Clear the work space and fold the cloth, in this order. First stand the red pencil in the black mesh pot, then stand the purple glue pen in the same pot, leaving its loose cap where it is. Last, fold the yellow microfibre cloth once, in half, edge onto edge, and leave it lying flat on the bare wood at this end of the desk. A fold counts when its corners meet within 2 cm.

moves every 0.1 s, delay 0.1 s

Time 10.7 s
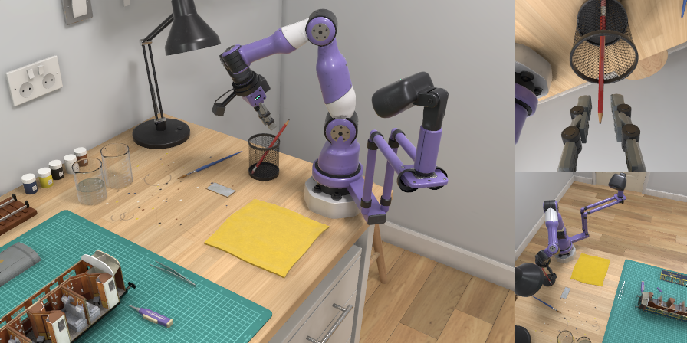C531 R504663580539590521450501587019

R496501488495471506500
R495503485495470506500
R493503483495470506500
R484501480495472505500
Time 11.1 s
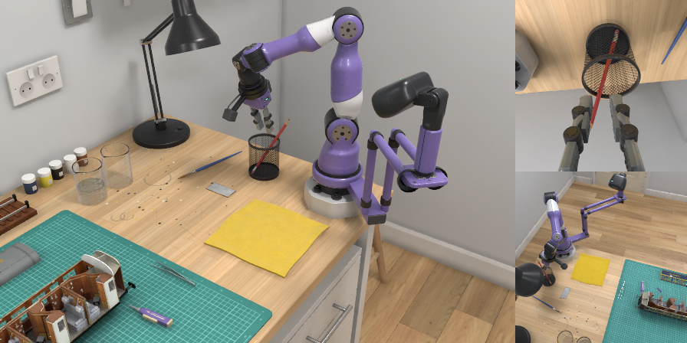C531 R502664574519594528417500556018

R473499477495474505500
R459497473496477505500
R450495470496479504500
R447496466496480504500
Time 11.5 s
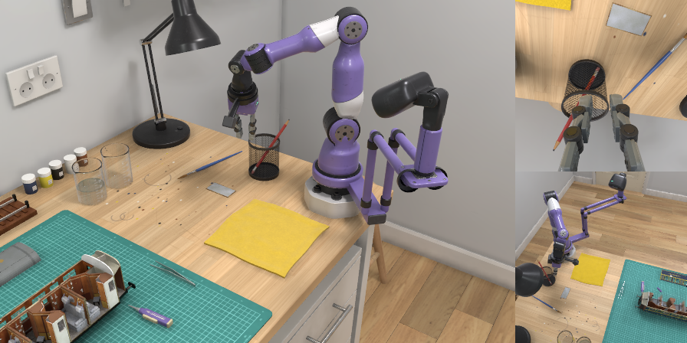C531 R488663563502596527402496522018

R449497462497480505500
R451499457497480505500
R454500454496480504500
R458502451496480504500
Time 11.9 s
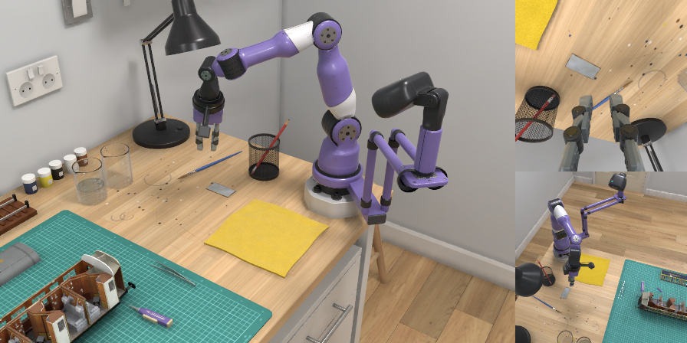C531 R466662546490597521401491492018

R462503448497480505500
R467505445497480505500
R471507443496480504500
R475508441496480504500
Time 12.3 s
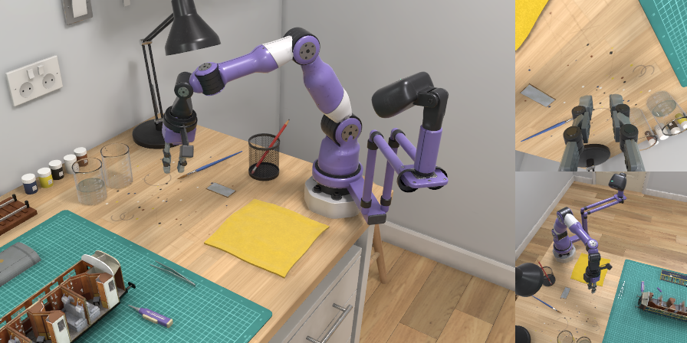C531 R451664522480597512408485463018

R480509439496480505500
R486511438496480505500
R490512438497480504500
R495513437497480504500
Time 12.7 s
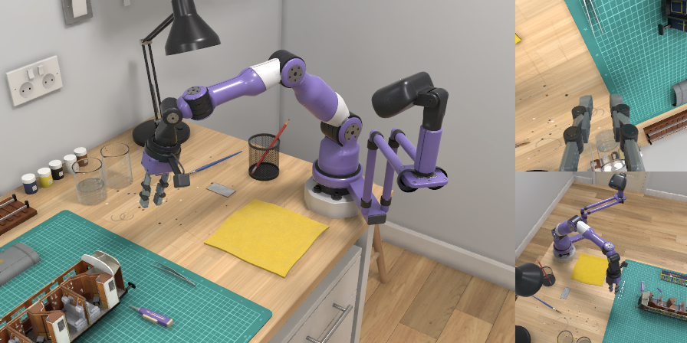C531 R444668496472596501425479438018

R500514437496480504500
R505515438496480504500
R509517442496481504500
R510521453497485503500
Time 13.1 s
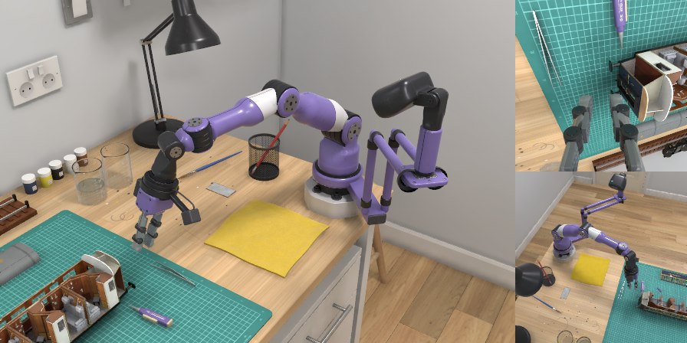C531 R445674469469594488448472419018

R508524466497489502500
R504522481498494502500
R501518493499498501500
R500511499
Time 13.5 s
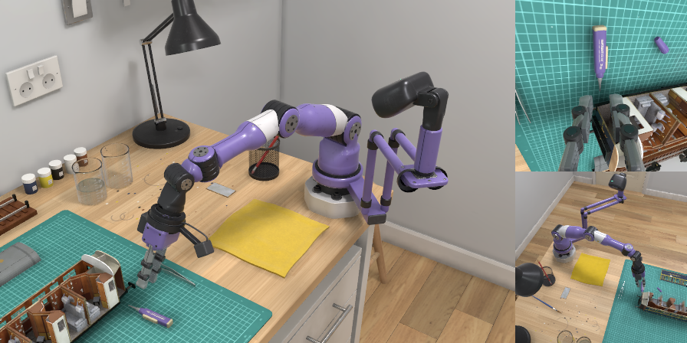C531 R448683456468593481460469414018

hold
R499500500
hold
hold
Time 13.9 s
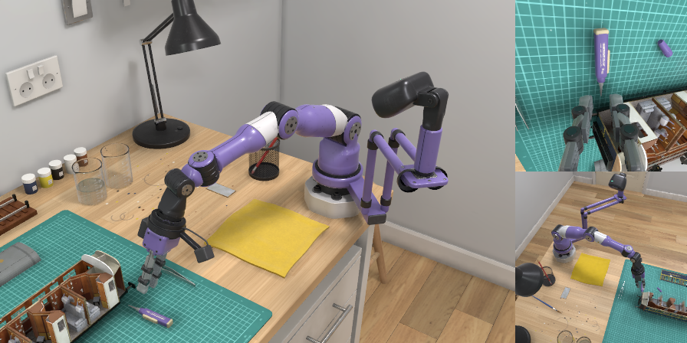C531 R448685456468593481460468414018

R498506499
R495512497499499500500
R493518496
R492521496
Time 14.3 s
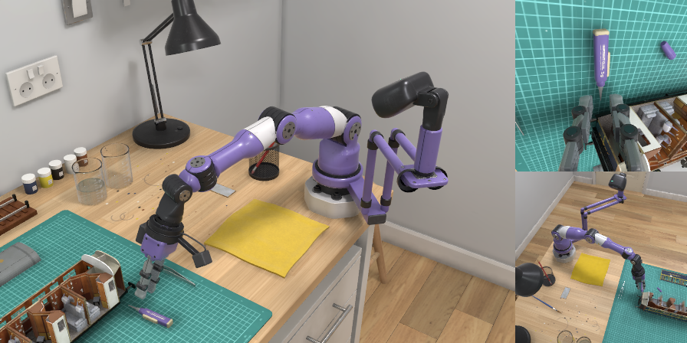C531 R447688455468593480461468414018

R492519496
R494514496499499501500
R497509498
R498505499
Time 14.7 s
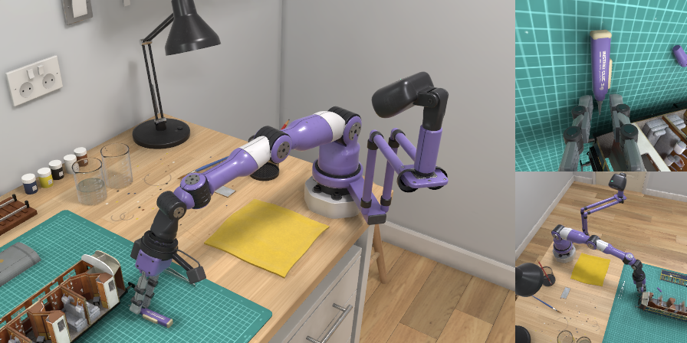C531 R444696454468592479462467414018

R498504499
hold
hold
R499504500500500501490
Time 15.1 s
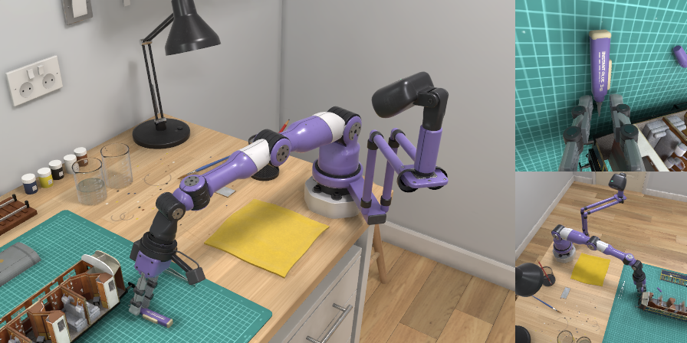C531 R444696454468593479462467414019

hold
hold
hold
hold
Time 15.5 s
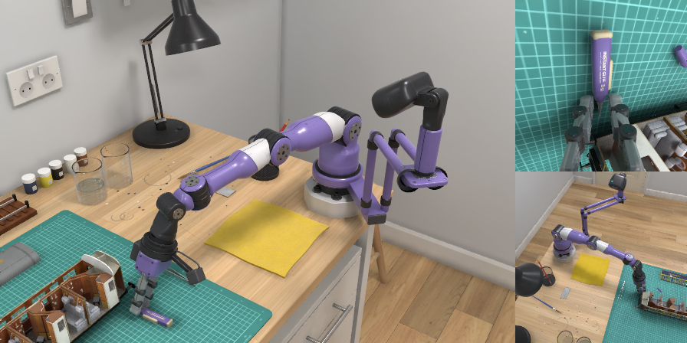C531 R444696454468593479462468413011

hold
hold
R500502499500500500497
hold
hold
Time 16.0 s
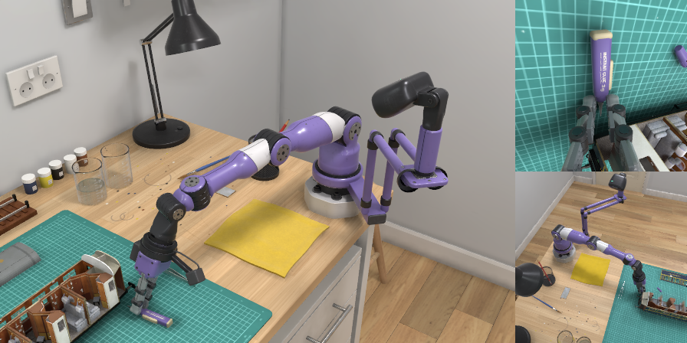C531 R444696454468592479462467414011

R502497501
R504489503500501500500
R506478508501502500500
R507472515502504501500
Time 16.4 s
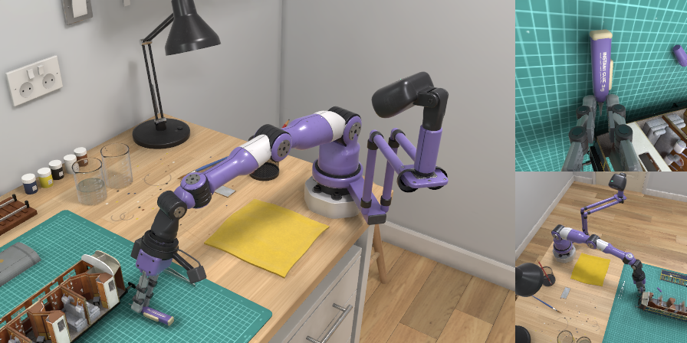C531 R444694454468592479461467414010

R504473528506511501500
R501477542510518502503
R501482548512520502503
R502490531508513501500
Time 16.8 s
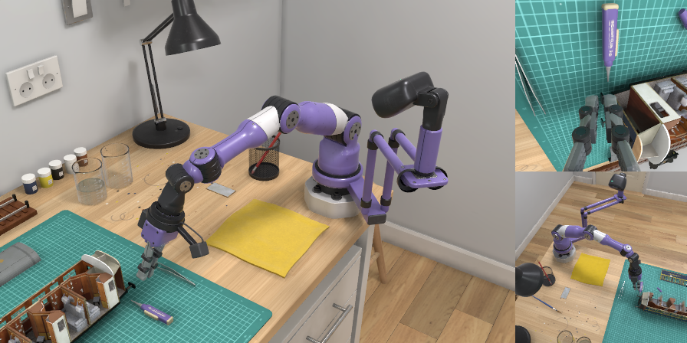C531 R446683466463593492449473418006

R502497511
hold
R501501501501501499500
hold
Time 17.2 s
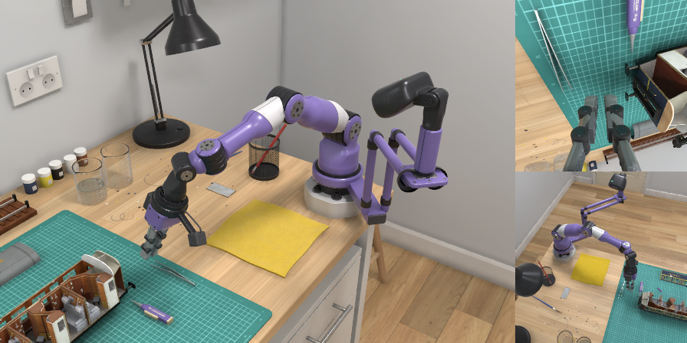C531 R446680474462592502440477423007

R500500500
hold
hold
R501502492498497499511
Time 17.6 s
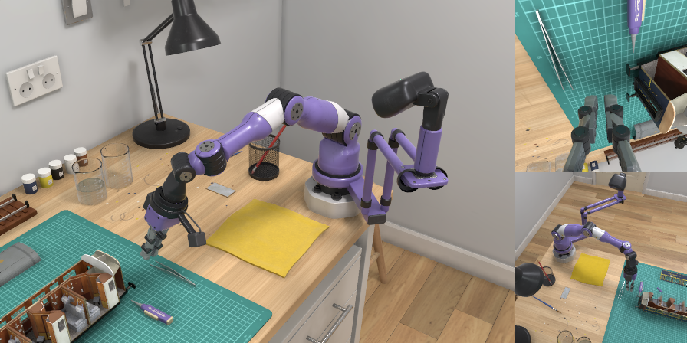C531 R446680474463593503440478423007

R501504482496494499500
R503506472494491498500
R504508466492489497500
R503508472493490498500
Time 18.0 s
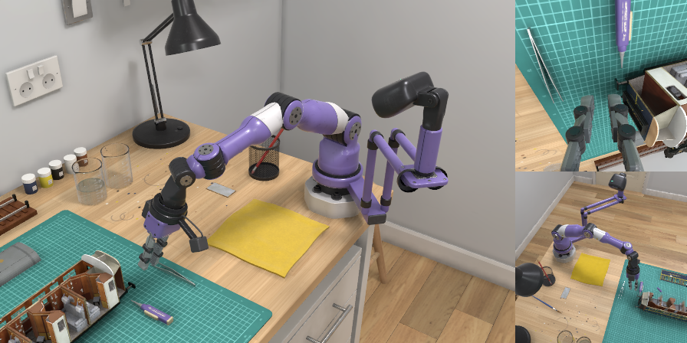C531 R447682467465593495446475420018

R502506483496494499500
R501503492498497499500
hold
hold
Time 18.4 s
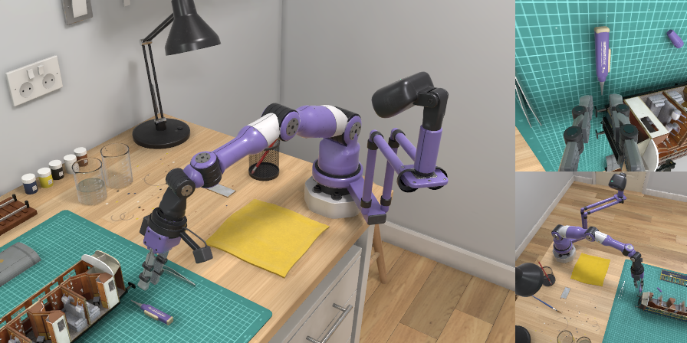C531 R448685458468594486453471416018

R498506498
R495513497
R493519496499499501500
R492521496
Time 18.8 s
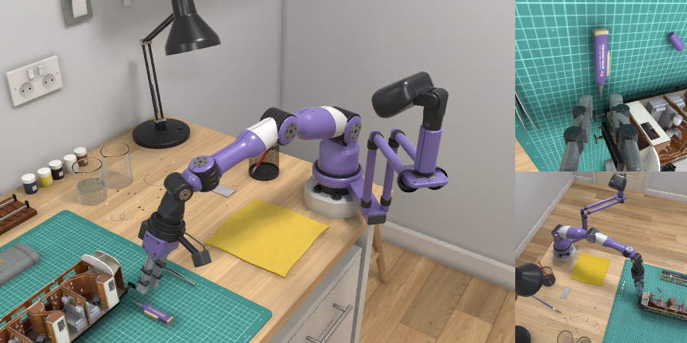C531 R447687458468594486453471416018

R493518496
R495514496
R497509498
R498506499
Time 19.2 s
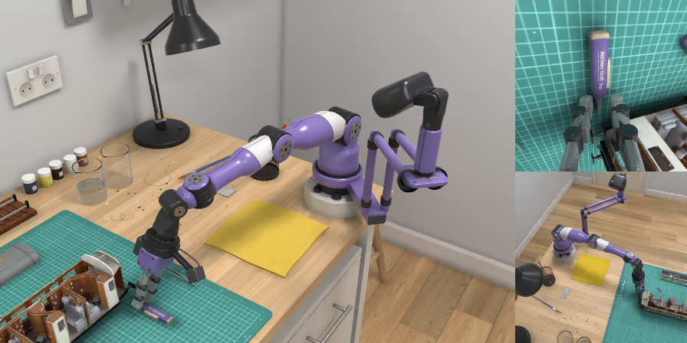C531 R445695456468593485454470416018

hold
hold
R499504499499500501491
hold
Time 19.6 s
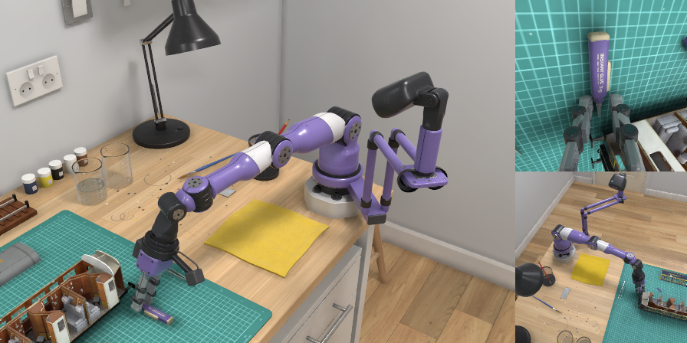C531 R444696456468594485454471416018

hold
hold
hold
hold
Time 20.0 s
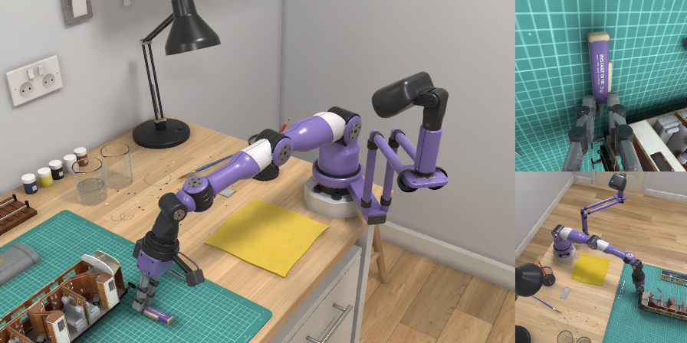C531 R444696456468593484454470416011

R499503499500500500497
R499503499500500500506
hold
hold
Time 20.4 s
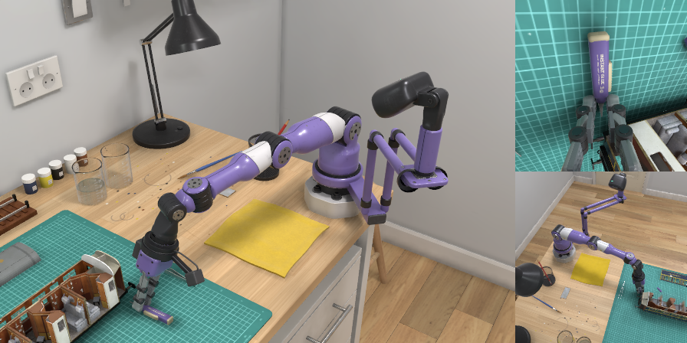C531 R444696456468593485454470416011

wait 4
R501497501
R504489502
R506477507500501500500
R508470514501503500500
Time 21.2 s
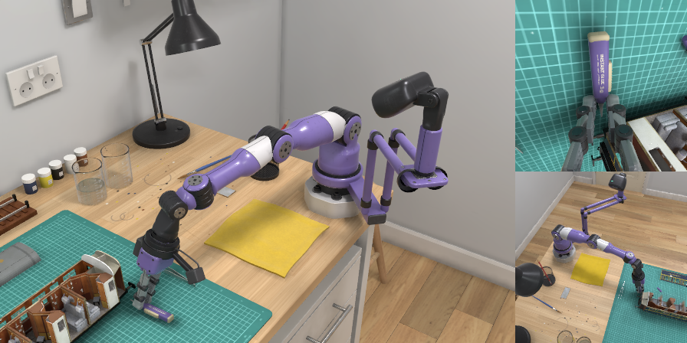C531 R445694456467593484454470416011

R505468527504508501500
R502470539506512501500
R502473550508515501500
R503475556510517501500
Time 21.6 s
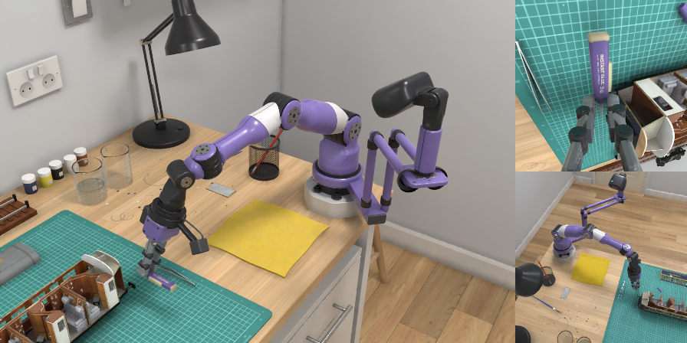C531 R447681467465593491446472421011

R506477558510518501500
R510478558510517501500
R514479558510516500500
R518480558510516500500
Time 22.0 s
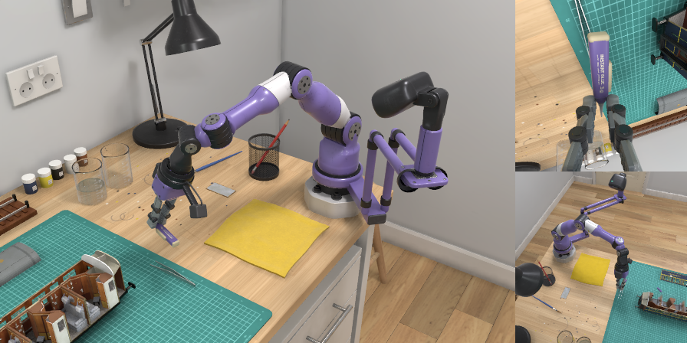C531 R449671491463592512429480433011

R522480557510516500500
R525481556510516500500
R527483554510516500500
R529484553510515499500
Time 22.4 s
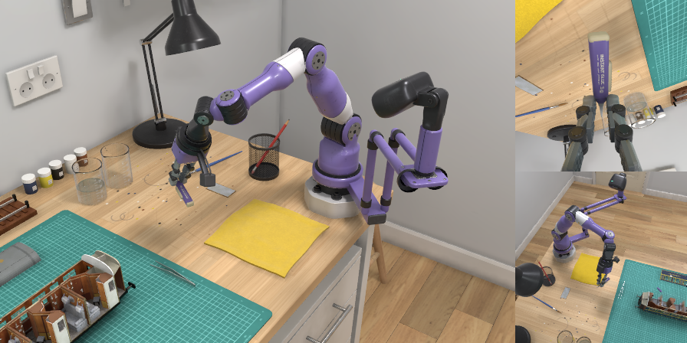C531 R458662516467589532415487449011

R532485552510515499500
R533487552511515499500
R531493553512516499500
R529499553513517500500
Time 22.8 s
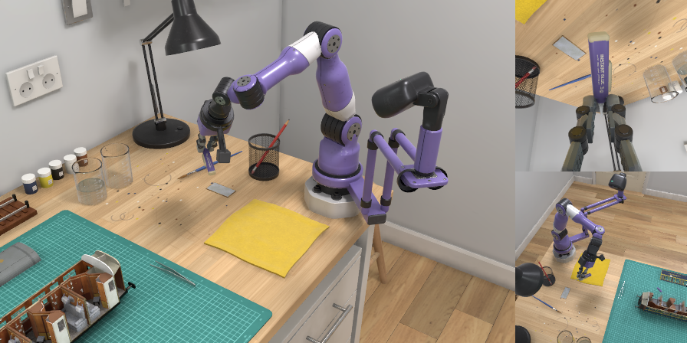C531 R471655538476583550406493467011

R527504554515516500500
R527506555517516499500
R530506554517515499500
R533504551517514499500
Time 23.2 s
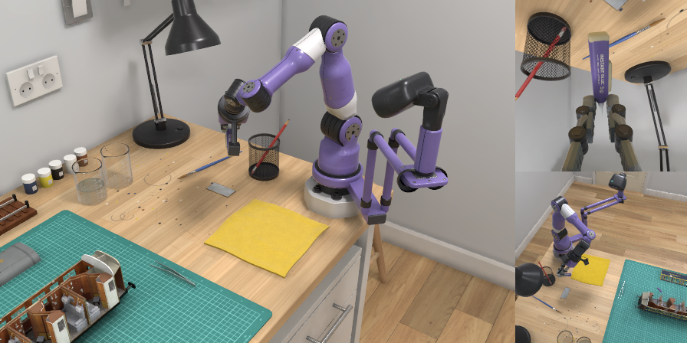C531 R483657562490570571401497489011

R535500547517512499500
R534498542515510498500
R527498531512508498500
R519498519508506499500
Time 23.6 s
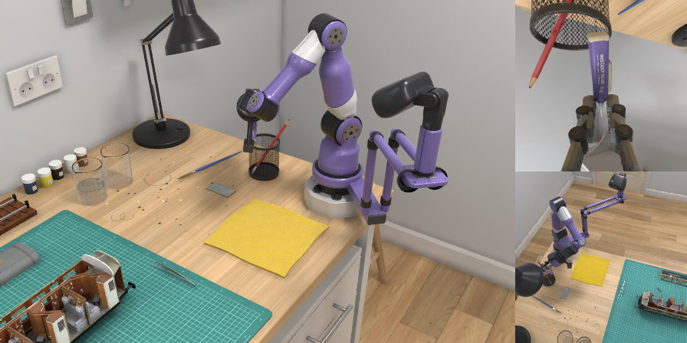C531 R497658583505551586400500506011

R510498509504503500500
R503499503
hold
hold
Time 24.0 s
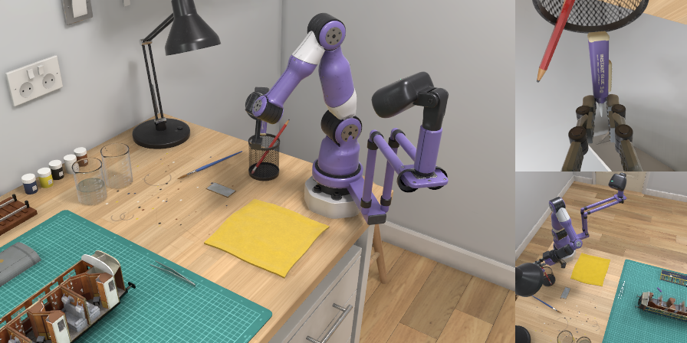C531 R502657588509545589401500511011

R500506496503500499500
R500514491506500499500
R499520487508501499500
R499523485509501498500
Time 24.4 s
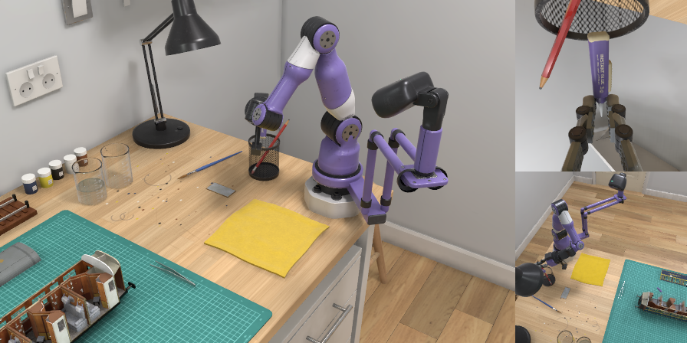C531 R502660587510540591401500511011

R499525485510500498500
R499524487509500499500
R499519490506500500500
R499513493503500500500
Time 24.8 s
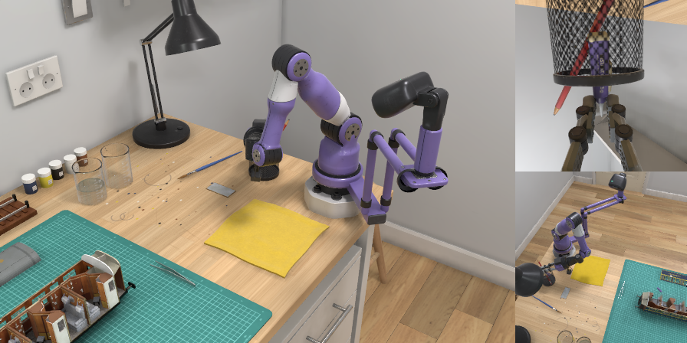C531 R502670580511525596401500511011

R499509496502500500500
R499507498
hold
R500501499500500499500
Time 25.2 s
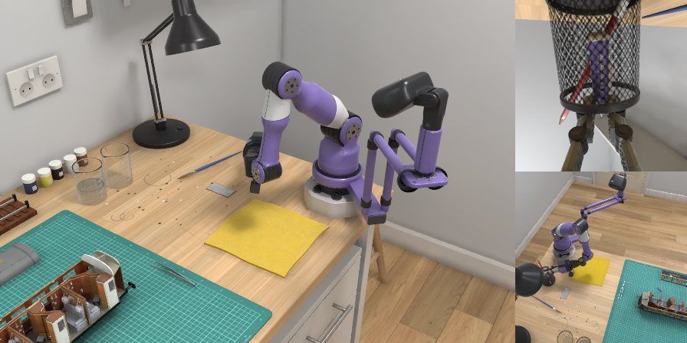C531 R501675578511521597401500511011

hold
hold
R500500501500500500510
R500500501500500500508
hold
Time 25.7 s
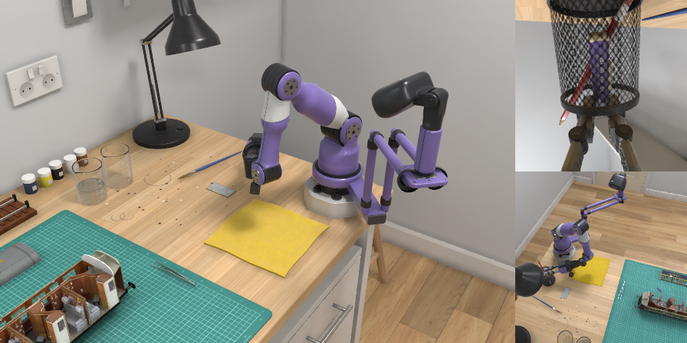C531 R501675578511521597401501511011

hold
hold
hold
hold
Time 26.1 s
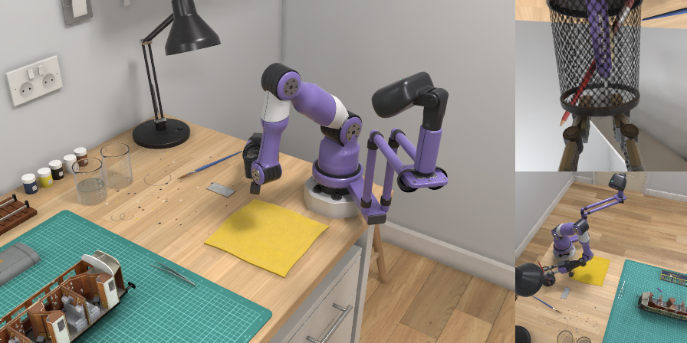C531 R501675578511521597401501511019

hold
hold
R500494498497500501500
R499488496494500501500
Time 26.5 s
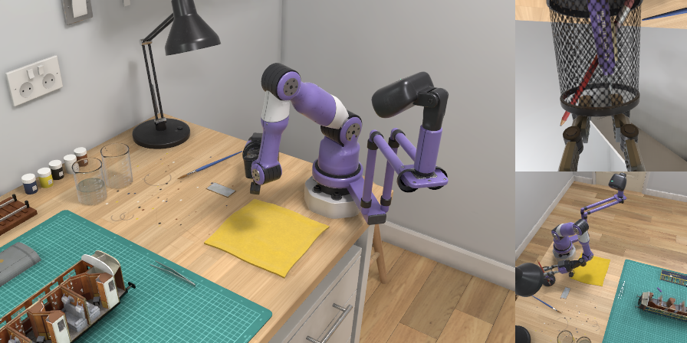C531 R501675578511521597401501511019

R500481493490500500500
R501477490486499497508
R503481487484496490500
R505487485484493484500
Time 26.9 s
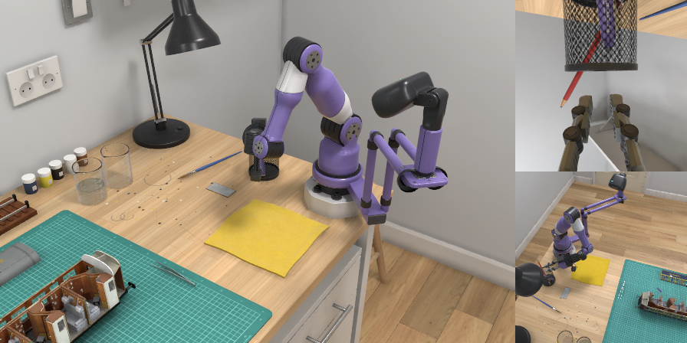C531 R502666574511538592401505509019

R506492483485490480500
R507495483484488478500
R508497483484486478500
R509497483484484479500
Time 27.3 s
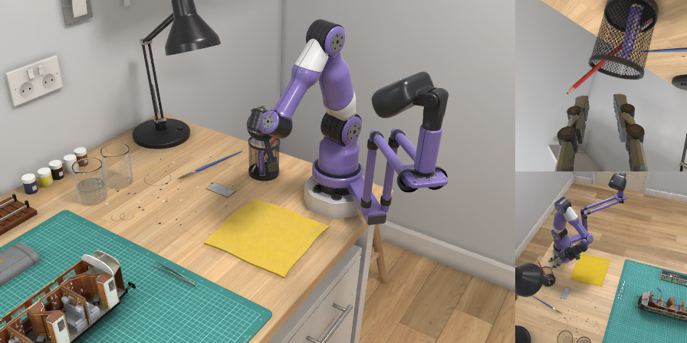C531 R504663567510557582407534488027

R509497484484483480500
R507498484485482480500
R501502485486480481500
R495506486487478482500
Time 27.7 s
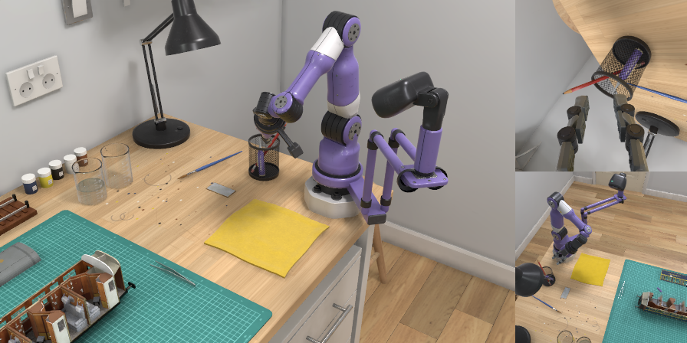C531 R508662559509571569428553455027

R490510487488477483500
R485514487488477484500
R483515486488476485500
R483514485488475486500
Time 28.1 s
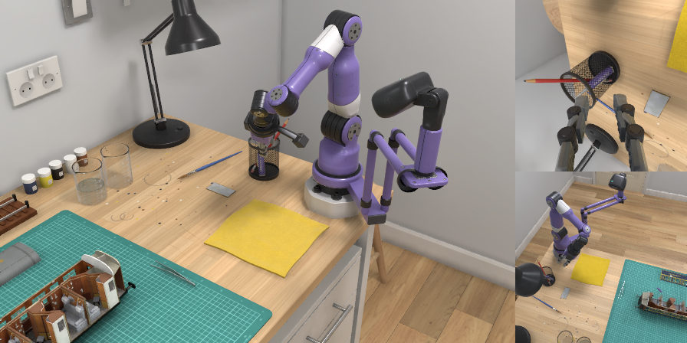C531 R502667554506581558464556426027

R483514484488475487500
R484514483487474488500
R485513482487474489500
R484512481487474491500
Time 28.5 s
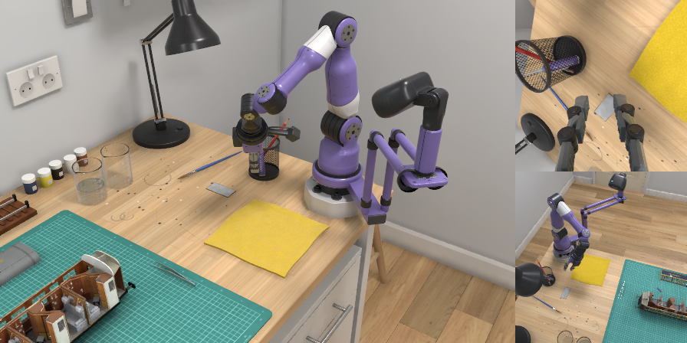C531 R495673546504590544507544410027

R485511480486473492500
R486510480486473493500
R486508479486473494500
R487507479485473495500
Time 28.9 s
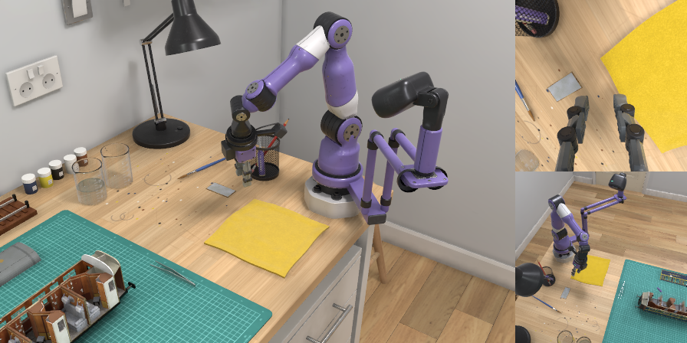C531 R489678538501596527547523415027

R487506479485473497500
R488506480486474498500
R491511483488479499500
R494516487491485500500
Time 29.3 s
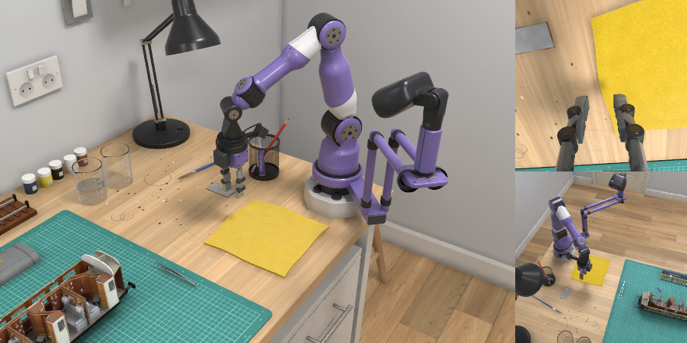C531 R484681529500600506578504438027

R497517493495492500500
R499515498
R500508500
hold
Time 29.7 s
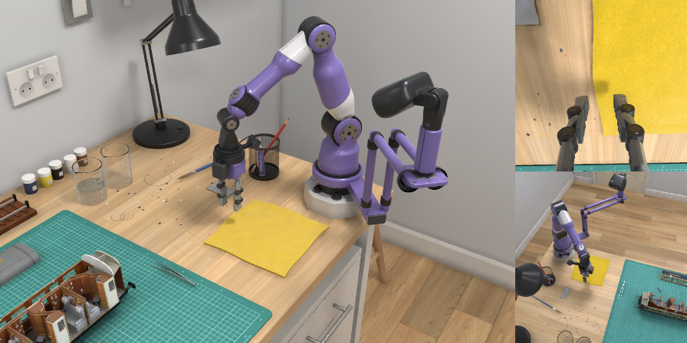C531 R483688526500600500584500446027

R500500500
hold
R500501500
R499506501
R498511502
R497516503
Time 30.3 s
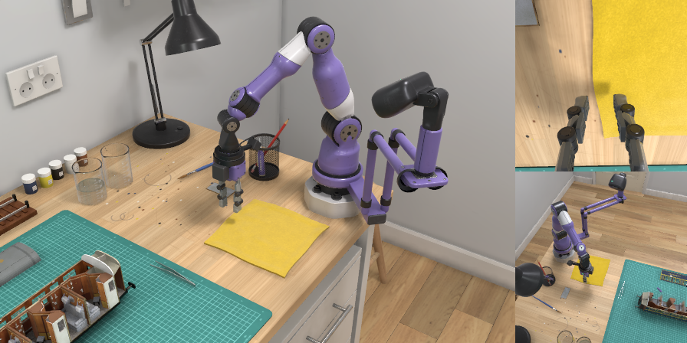C531 R482689526499600500584501446027

R496518503
R497515502500500500500
R499510500
R500507500
